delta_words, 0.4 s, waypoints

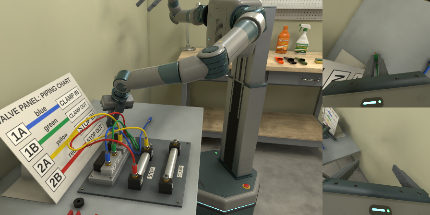R -115 66 1733, -68 64 -36, -57 -16 80, 128. L -229 527 999, -33 88 35, 86 13 49, 13. Base. Camera 549, 0 41 91, 100 0 0

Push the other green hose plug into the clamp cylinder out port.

R right 0 tipaway 0 L right 11 up 21 away 7 close 13 B500500500
